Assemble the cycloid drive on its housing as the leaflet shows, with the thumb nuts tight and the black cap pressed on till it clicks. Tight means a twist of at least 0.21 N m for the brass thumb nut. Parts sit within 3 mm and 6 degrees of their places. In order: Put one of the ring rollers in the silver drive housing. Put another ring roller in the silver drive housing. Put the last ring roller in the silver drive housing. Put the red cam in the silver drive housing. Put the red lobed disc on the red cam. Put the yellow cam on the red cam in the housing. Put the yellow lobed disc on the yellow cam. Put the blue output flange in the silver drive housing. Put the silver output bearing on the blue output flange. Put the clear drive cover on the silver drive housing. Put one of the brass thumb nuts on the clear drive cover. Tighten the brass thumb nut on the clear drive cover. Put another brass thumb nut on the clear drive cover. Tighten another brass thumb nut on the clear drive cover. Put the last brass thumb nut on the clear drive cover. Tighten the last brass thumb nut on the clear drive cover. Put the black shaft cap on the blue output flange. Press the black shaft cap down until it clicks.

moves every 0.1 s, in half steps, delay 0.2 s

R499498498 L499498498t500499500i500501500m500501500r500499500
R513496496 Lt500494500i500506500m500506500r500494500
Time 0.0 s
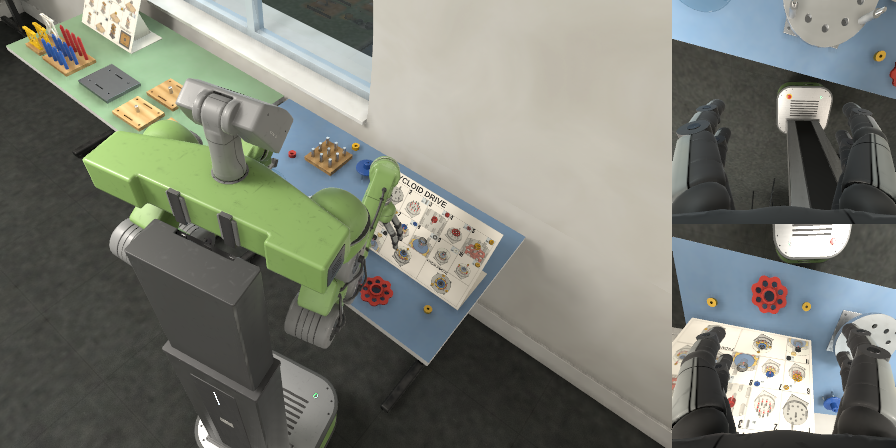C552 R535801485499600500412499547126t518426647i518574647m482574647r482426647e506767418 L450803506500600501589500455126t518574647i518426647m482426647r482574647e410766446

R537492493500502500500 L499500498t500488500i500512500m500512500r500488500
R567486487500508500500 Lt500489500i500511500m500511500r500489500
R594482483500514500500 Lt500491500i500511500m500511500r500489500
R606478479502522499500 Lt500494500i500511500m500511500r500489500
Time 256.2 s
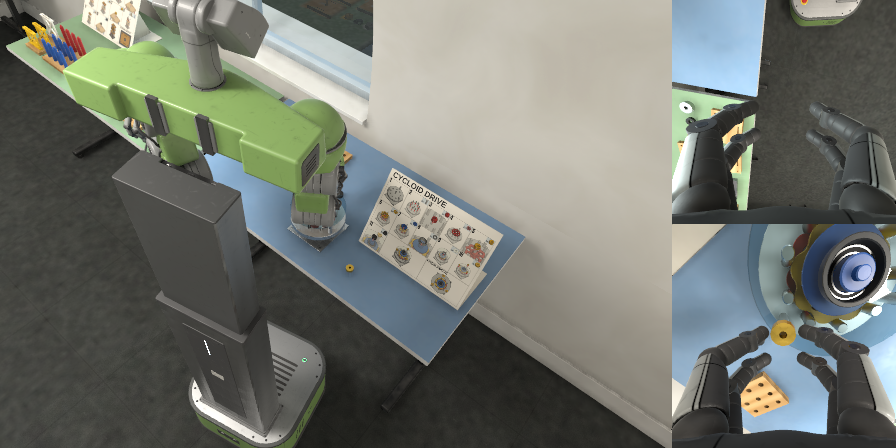C552 R499832561499600499419499441032t518476647i518524646m482523647r482476647e493756485 L352782569501600500450501414056t519536646i518464646m482464646r482536646e390743505

R493500481500386500500e498496486
R495498480501388502500
R498498481501386502500
R502500481500386500500
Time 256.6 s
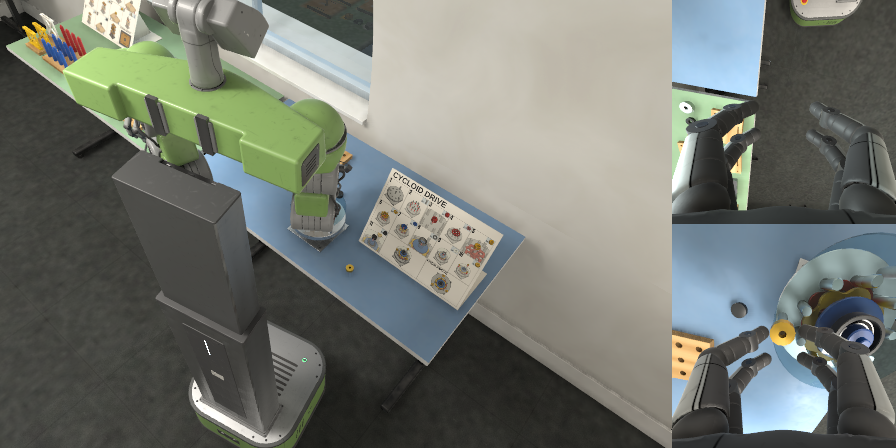C552 R497832557500600499479499402032t518476647i518524646m482523647r482476647e492755482 L352782568501600500450501414056t519536646i518464646m482464646r482536646e390743505

R507500481500386500500
R511498481500388500500
R515496484500388500500
R516498488500386500500
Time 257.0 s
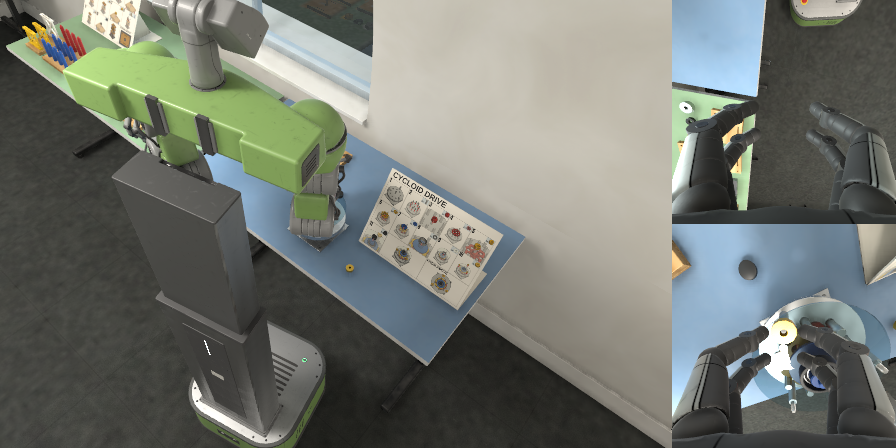C552 R499832552500600499566499425032t518476647i518524646m482523647r482476647e493754479 L352782569501600500450501414056t519536646i518464646m482464646r482536646e390743505

R516498492500394500500
R512498497500432500500e504486505
hold
R501500497500496500500
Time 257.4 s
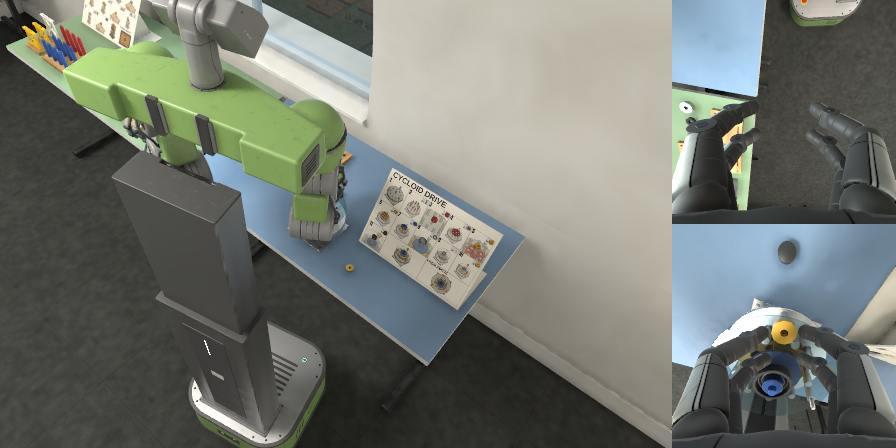C552 R503832551501600499599499483032t518476647i518524646m482523647r482476647e494752478 L352782568501600500450501414056t519536646i518464646m482464646r482536646e390743505

hold
Rt501503500i500497500m500497500r500503500
R501498497500504500500t501509500i500492500m500491500r500508500
R502498499500506500500t500511500i500488500m500489500r500511500
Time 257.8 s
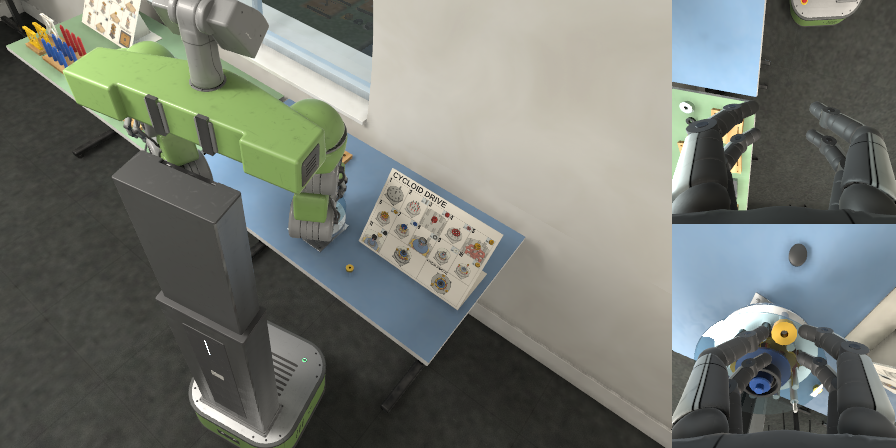C552 R504832551501600499599499488031t518477647i518524646m482523647r482477647e494752478 L352782569501600500450501414056t519536646i518464646m482464646r482536646e390743505

R500498500500508500500t500506498i500491497m500491497r500509497
R499500498500514500500t500514493i500478490m500482491r500519491
R497500499500530500500t500523488i500467482m500473484r500527484
R494498501502550499500t500524488i500467482m500477486
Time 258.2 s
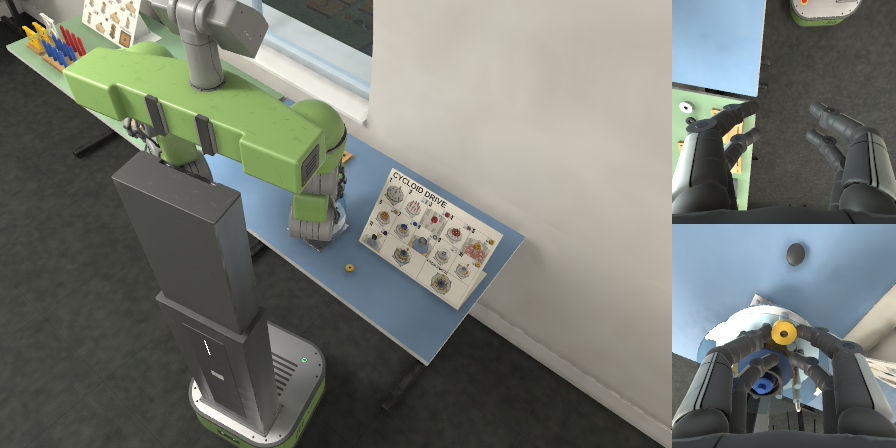C552 R503832551501600499598499481022t518481647i518519647m482509643r482491643e494752479 L352782568501600500450501414056t519536646i518464646m482464646r482536646e390743505

R488496503502574499500t500527487i500464481m500478488r500521488
R486496507502596499500
R487496511501606502500
R490496511501608502500t500525488r500522488
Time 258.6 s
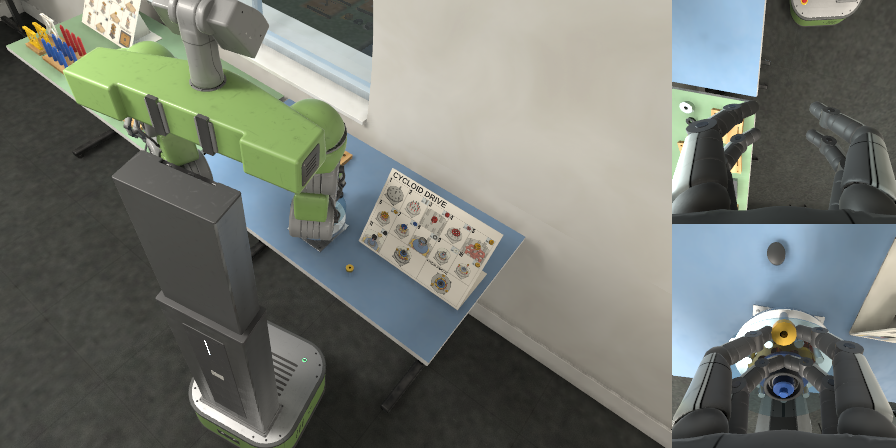C552 R500832552501600499576498435020t518483646i518519646m482505641r482494641e493754479 L352782569501600500450501414056t519536646i518464646m482464646r482536646e390743505

R494496514500608500500
R496496515502606499500
R499498516502606499500
R502498517500608500500
